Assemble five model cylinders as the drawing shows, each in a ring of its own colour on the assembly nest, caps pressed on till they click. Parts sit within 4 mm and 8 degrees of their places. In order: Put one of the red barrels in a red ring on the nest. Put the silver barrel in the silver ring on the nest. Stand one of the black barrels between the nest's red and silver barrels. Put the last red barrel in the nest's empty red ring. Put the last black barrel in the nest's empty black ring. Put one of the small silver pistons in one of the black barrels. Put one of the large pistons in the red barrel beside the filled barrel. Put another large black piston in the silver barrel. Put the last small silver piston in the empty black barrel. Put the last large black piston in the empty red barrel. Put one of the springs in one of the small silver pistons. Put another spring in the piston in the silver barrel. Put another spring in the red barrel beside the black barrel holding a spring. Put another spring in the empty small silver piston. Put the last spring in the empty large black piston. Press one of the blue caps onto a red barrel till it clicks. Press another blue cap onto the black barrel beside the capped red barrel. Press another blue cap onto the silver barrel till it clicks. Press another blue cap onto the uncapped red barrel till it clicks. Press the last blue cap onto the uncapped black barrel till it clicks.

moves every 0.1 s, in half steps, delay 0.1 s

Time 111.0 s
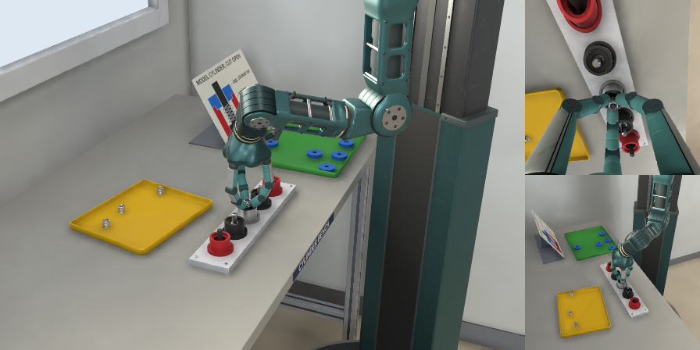C526 R492675570500600500534500406013t500487652i513507652m486508653e559627574

Rt500494500i504502500m496503500
hold
Rm498501501
Rt500498500
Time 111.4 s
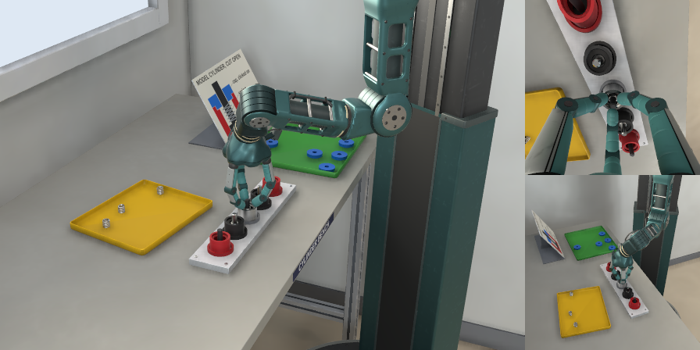C526 R492675570500600500534500406021t500482652i516509652m483510652e559627574

R500494500t500499500i501501500
R500486500
R499472501
R493462501
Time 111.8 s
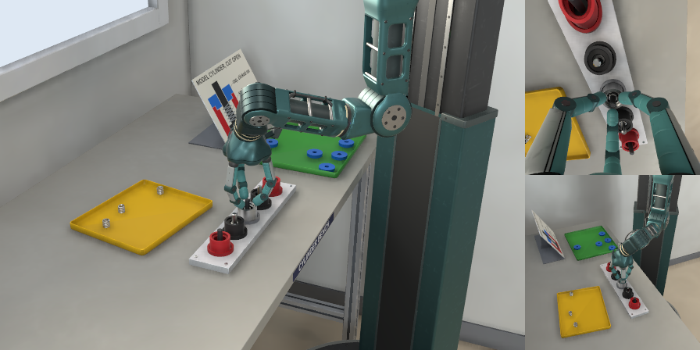C526 R492674570500600500533500406023t500480652i517510652m483510653e559627574

R467462504500496500500
R435470509500492500500m499500500
R407482512500488500500
R393494515500488500500
